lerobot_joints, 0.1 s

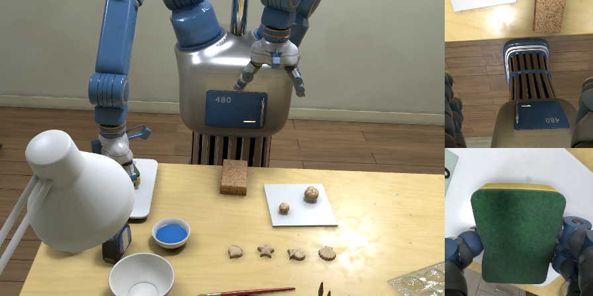R joints 6 58 -12 71 -13 47 -34, 577 -290 55, 0 0 -100, 87 50 0, 52, tips 0 -38 116, 15 37 118, -15 37 118. L joints -26 31 -8 106 -19 52 122, 443 61 235, 0 0 -100, 0 -100 0, 115, tips 0 72 116, 15 -71 117, -15 -71 117. Torso joints 300. Camera 1486 -80 754, -83 3 -56, 0 100 5
{"right_j1.pos": 6.4, "right_j2.pos": 58.3, "right_j3.pos": -12.3, "right_j4.pos": 71.4, "right_j5.pos": -12.7, "right_j6.pos": 47.1, "right_j7.pos": -34.0, "right_grip.pos": 46, "right_thumb_x.pos": 0.0, "right_thumb_y.pos": -37.9, "right_thumb_z.pos": 116.2, "right_index_x.pos": 15.3, "right_index_y.pos": 37.0, "right_index_z.pos": 117.8, "right_middle_x.pos": -15.3, "right_middle_y.pos": 36.8, "right_middle_z.pos": 117.7, "left_j1.pos": -26.0, "left_j2.pos": 30.6, "left_j3.pos": -8.0, "left_j4.pos": 105.5, "left_j5.pos": -18.9, "left_j6.pos": 52.3, "left_j7.pos": 121.6, "left_grip.pos": 100, "left_thumb_x.pos": 0.0, "left_thumb_y.pos": 72.0, "left_thumb_z.pos": 115.6, "left_index_x.pos": 15.2, "left_index_y.pos": -70.7, "left_index_z.pos": 117.3, "left_middle_x.pos": -15.2, "left_middle_y.pos": -70.7, "left_middle_z.pos": 117.3, "t1.pos": 300.3}

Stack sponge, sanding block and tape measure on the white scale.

{"right_j1.pos": 6.3, "right_j2.pos": 58.2, "right_j3.pos": -12.3, "right_j4.pos": 71.5, "right_j5.pos": -12.7, "right_j6.pos": 47.0, "right_j7.pos": -34.0, "right_grip.pos": 32, "right_thumb_x.pos": 0.0, "right_thumb_y.pos": -34.9, "right_thumb_z.pos": 115.2, "right_index_x.pos": 15.3, "right_index_y.pos": 34.5, "right_index_z.pos": 117.5, "right_middle_x.pos": -15.3, "right_middle_y.pos": 33.8, "right_middle_z.pos": 116.7, "left_j1.pos": -26.0, "left_j2.pos": 30.6, "left_j3.pos": -8.0, "left_j4.pos": 105.6, "left_j5.pos": -18.9, "left_j6.pos": 52.3, "left_j7.pos": 121.6, "left_grip.pos": 100, "left_thumb_x.pos": 0.0, "left_thumb_y.pos": 72.0, "left_thumb_z.pos": 115.6, "left_index_x.pos": 15.2, "left_index_y.pos": -70.7, "left_index_z.pos": 117.3, "left_middle_x.pos": -15.2, "left_middle_y.pos": -70.7, "left_middle_z.pos": 117.3, "t1.pos": 300.2}
